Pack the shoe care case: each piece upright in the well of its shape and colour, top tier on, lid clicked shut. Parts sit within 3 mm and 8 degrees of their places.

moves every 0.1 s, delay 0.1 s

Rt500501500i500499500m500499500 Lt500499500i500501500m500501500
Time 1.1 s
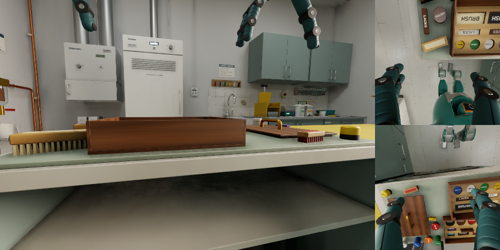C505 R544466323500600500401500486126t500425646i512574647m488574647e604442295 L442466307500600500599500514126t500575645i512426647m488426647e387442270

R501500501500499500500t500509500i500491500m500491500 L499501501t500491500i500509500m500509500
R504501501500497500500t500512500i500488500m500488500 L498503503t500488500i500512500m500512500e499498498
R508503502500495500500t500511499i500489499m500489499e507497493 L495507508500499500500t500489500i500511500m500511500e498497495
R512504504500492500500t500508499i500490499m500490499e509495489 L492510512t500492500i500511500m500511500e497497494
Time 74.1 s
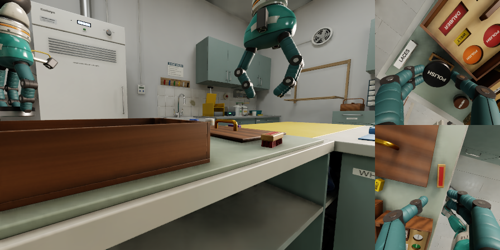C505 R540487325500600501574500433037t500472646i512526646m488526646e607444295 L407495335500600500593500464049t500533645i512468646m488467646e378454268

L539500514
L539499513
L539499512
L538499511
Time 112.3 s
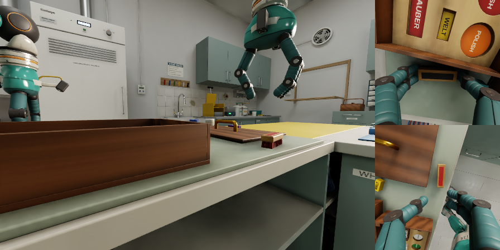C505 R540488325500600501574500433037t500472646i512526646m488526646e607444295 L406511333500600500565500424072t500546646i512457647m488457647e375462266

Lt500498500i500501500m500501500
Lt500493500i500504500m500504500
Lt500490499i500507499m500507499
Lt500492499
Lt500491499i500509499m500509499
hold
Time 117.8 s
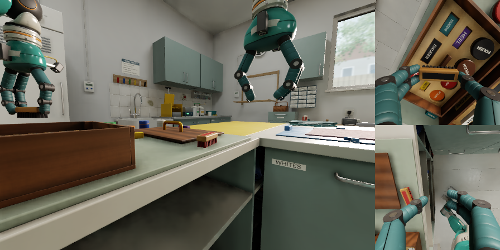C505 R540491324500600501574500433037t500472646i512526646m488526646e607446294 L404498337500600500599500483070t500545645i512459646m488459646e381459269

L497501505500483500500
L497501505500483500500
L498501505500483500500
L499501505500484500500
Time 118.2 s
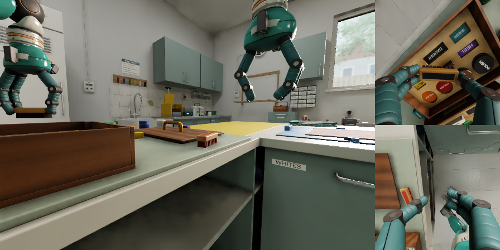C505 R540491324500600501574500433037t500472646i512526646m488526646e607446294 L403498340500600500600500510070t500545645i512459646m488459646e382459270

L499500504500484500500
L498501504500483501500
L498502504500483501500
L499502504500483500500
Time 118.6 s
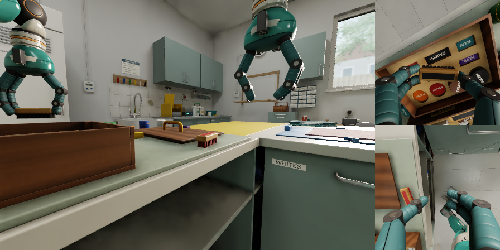C505 R540491324500600501574500433037t500472646i512526646m488526646e607446294 L402499342499600500594501535070t500545645i512459646m488459646e384459272

L499502504500484500500
L498502504500484500500
L499503503501484500500
L498505504501485500500
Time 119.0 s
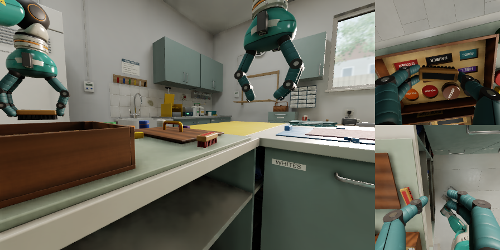C505 R540491324500600501574500433037t500472646i512526646m488526646e607446294 L401500343499600500582500557070t500545645i512459646m488459646e385460273

L497508505500487500500e501499502
L497514505500492500500
L498519504
L499517501
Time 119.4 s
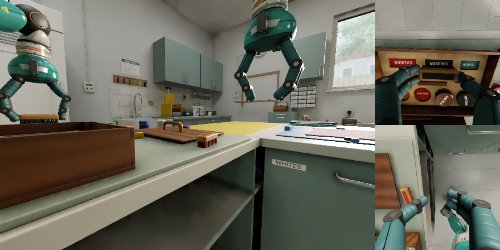C505 R540491324500600501574500433037t500472646i512526646m488526646e607446294 L400505345499600500572500570070t500545645i512459646m488459646e385461273

L501510500
L501504500
L500502500
hold
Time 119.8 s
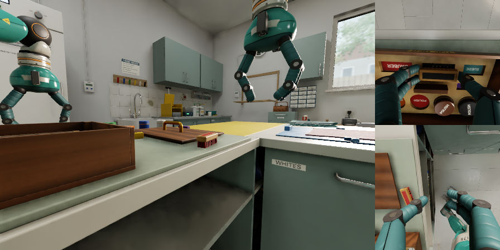C505 R540491324500600501574500433037t500472646i512526646m488526646e607446294 L400509346499600500572500570070t500545645i512459646m488459646e384462273

hold
hold
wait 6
L501501500499499500500
L501503500
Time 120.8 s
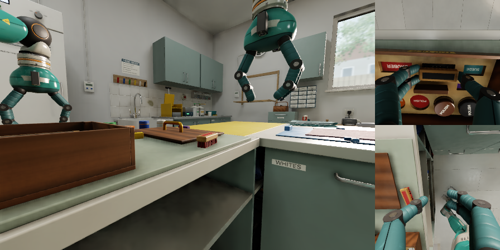C505 R540491324500600501574500433037t500472646i512526646m488526646e607446294 L400509345499600500571500570070t500545645i512459646m488459646e385463274

L501504500
L500504500
L500503500
L500503500
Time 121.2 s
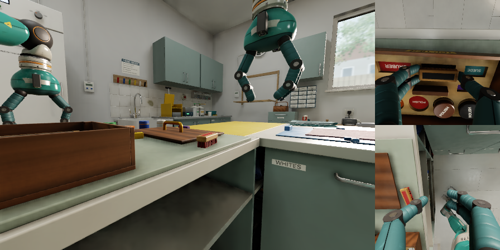C505 R540491324500600501574500433037t500472646i512526646m488526646e607446294 L401511345499600499571501570070t500545645i512459646m488459646e385463274

L500503501
L500503501
L500503500
hold
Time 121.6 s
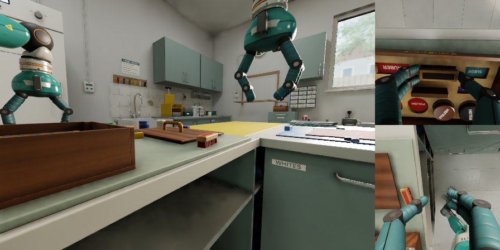C505 R540491324500600501574500433037t500472646i512526646m488526646e607446294 L401512346499600500571501570070t500545645i512459646m488459646e385464274

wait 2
Lt500495500i500504500m500504500
Lt500499500i500501500m500501500
Lt500501500i500499500m500499500
Lt500502500i500497500m500497500
Lt500503500i500496500m500496500
Li500497500m500497500
Lt500501500i500497500m500497500
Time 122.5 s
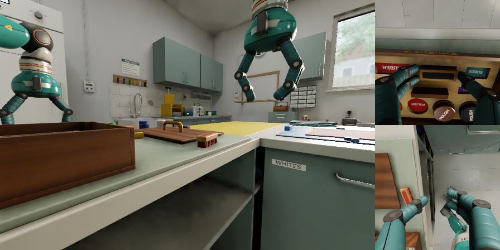C505 R540491324500600501574500433037t500472646i512526646m488526646e607446294 L401512346499600500571501570078t500549645i512454646m488454646e385464274

Lt500499500
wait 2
L500497500
L500491499
L501483499
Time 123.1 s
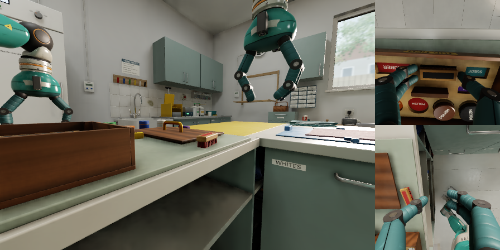C505 R540491324500600501574500433037t500472646i512526646m488526646e607446294 L401511345499600500571501570078t500548645i512453646m488453646e385463274

L501477498t500495500i500505500m500504500
L499472491501500499500t500488500i500512500m500512500
L497472481i500512500m500512500
L493481470501501499500t500489500i500512500m500512500
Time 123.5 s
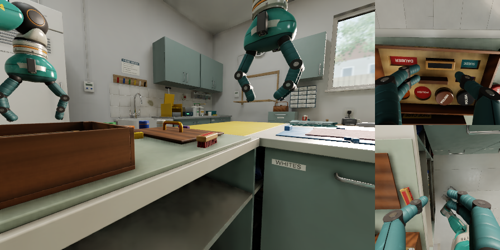C505 R540491324500600501574500433037t500472646i512526646m488526646e607446294 L400499341500600501571499570060t500539645i512462646m488462647e382458270

L491492462501502498500t500489500i500511500m500512500
L491499459501502498500t500497500i500502500m500502500
L492501458501501498500t500494499i500505499m500505499
L492501459501501498500t500499500i500501500m500501500
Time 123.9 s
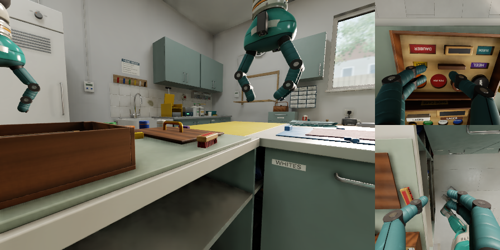C505 R540491324500600500574500433037t500472646i512526646m488526646e607446294 L397497324502600503573496568044t500531645i512470646m488470646e371457253

L492500460501502498500t500496500i500503500m500504500
L492500460501502497500
L492500459501501497500m500501500
L492500458501501498500t500494498i500504499m500504499
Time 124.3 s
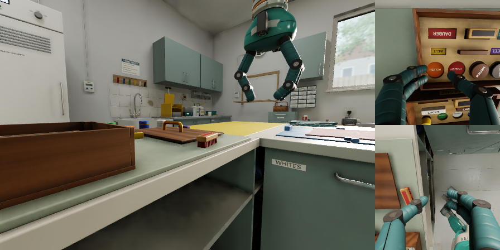C505 R540491324500600500574500433037t500472646i512526646m488526646e607446294 L393497306506600506574492567037t500527645i512473646m488473646e365453233

L491499459501502498500t500499500i500501500m500501500
L492501460501502498500t500501500
L493504463501501498500t500503501m500499501
L496512474500501498500e504494469
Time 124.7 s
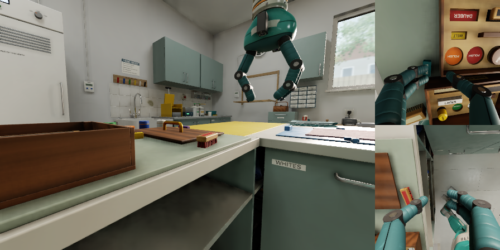C505 R540491324500600501574500433037t500472646i512526646m488526646e607446294 L390498288508599508576489565035t500526645i512474646m488474646e366447212

L498519486e502500484
L499517496
L499512500
hold
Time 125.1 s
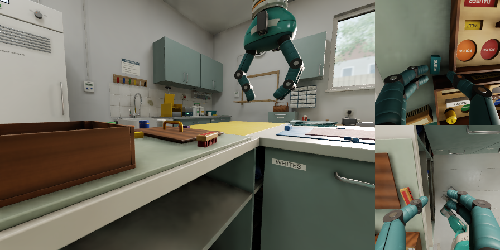C505 R540491324500600501574500433037t500472646i512526646m488526646e607446294 L389505285509599508576488564036t500527645i512474646m488474647e367446207

L500502500
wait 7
Lt500498500i500502500m500502500
L499501500t500497499m500503499
L499503500t500498500m500502500
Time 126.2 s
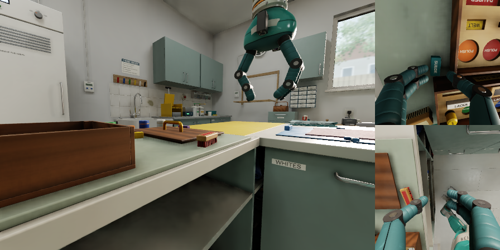C505 R540491324500600501574500433037t500472646i512526646m488526646e607446294 L389505285509599508576488564033t500526645i512475646m488475647e367446207

L499505500t500498500m500502500
L500506499t500500501m500500501
L501506499500501500500m500499500
L500506500m500500499
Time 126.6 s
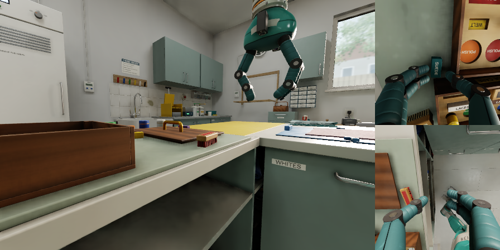C505 R540491324500600501574500433037t500472646i512526646m488526646e607446294 L389507284509599508576488564032t500525645i512476646m488476647e367446207

L500506500m500500499
L500505500
L500505500
L500505500500501500500
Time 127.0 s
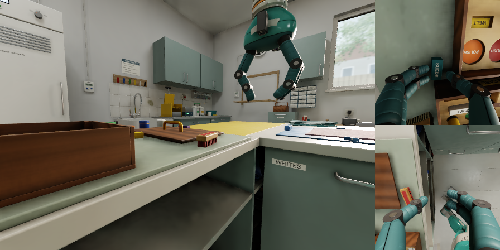C505 R540491324500600501574500433037t500472646i512526646m488526646e607446294 L389510284509599507576488563032t500525646i512476646m488476646e367446208

L500506500
L500506501
L500506501
L500505500
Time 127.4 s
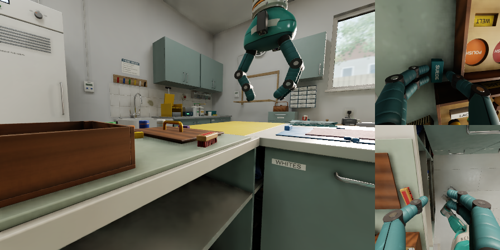C505 R540491324500600501574500433037t500472646i512526646m488526646e607446294 L389513285509599507577488563031t500524646i512476646m488476646e367447208

L500505500
L500504500500501500500t500501500
L500499500500500500500t500502500
hold
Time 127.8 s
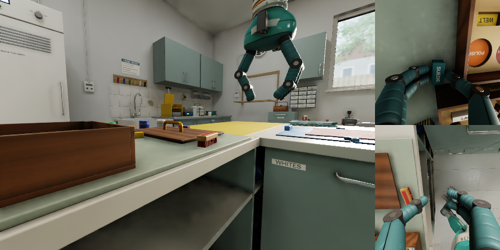C505 R540491324500600501574500433037t500472646i512526646m488526646e607446294 L389514285510599508577488563031t500524645i512476646m488476646e367446208

Lt500502500
Lt500502500
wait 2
L500502500
L499503499t500497500i500503500m500503500
L499503499t500496500i500504500m500504500
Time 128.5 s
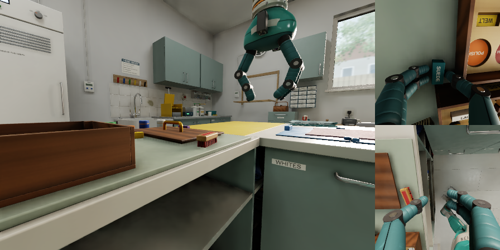C505 R540491324500600501574500433037t500472646i512526646m488526646e607446294 L389514284510599508577488563031t500524645i512476646m488477646e367446207

hold
Lt500496500i500504500m500504500
Lt500496500i500504500m500504500
L499500500t500501500i500504500
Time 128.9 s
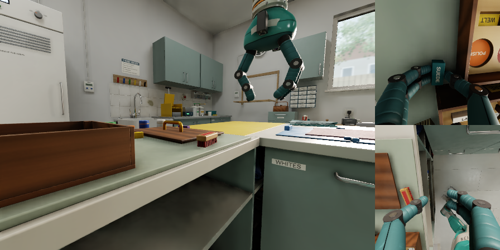C505 R540491324500600501574500433037t500472646i512526646m488526646e607446294 L389514284510599508577488563022t500521646i512481646m488481646e367446207

Lt500499500i500499500m500499500
Lt500495498i500501499m500502499
Lt500491497i500504499m500504499
Lt500490497i500507498m500507498
hold
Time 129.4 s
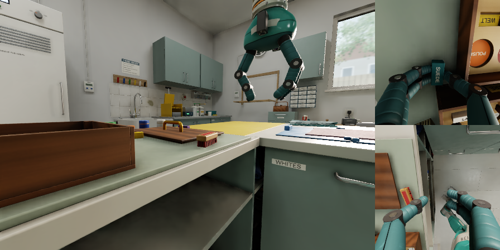C505 R540491324500600501574500433037t500472646i512526646m488526646e607446294 L388514284510599508577488563020t500519645i512481646m488481646e367446207

Li500507498m500508498
hold
hold
L500496500
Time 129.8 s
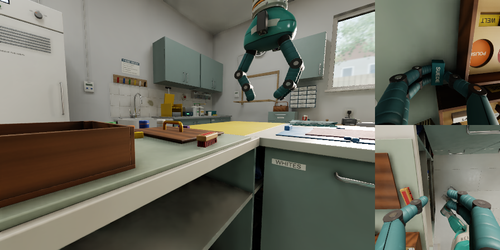C505 R540491324500600501574500433037t500472646i512526646m488526646e607446294 L388514284510599508577488563020t500519645i512482646m488482646e367446207

L500491500
L500484500
L500478500
L501472504
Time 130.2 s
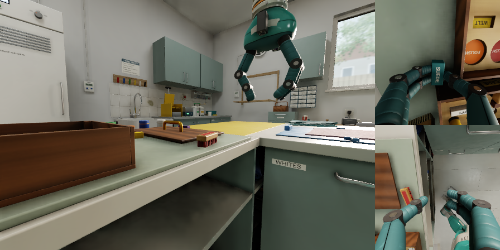C505 R540491324500600501574500433037t500472646i512526646m488526646e607446294 L388507284510599508577488563020t500519645i512482646m488482646e367446207

L503471509500497500500
L506479515500491500500
L508489519501486500500
L509496523501484500500
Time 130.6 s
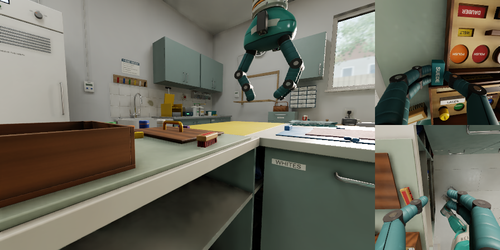C505 R540491324500600501574500433037t500472646i512526646m488526646e607446294 L391498290508599510569487572020t500519645i512482646m488482646e366447213

L510500525501483500500
L511501527501483500500
L510500527501483500500
L510500527501483500500
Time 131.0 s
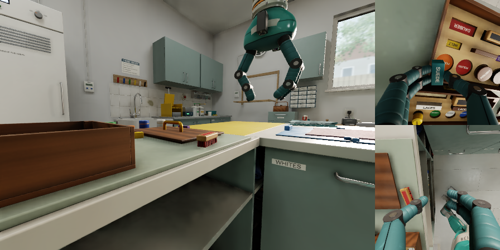C505 R540491324500600501574500433037t500472646i512526646m488526646e607446294 L395498302506599512548486587020t500519645i512482646m488482646e365451226

L511500527501483500500
L510501527501483500500
L510501527501483500500e506505528
L510501526501484500500
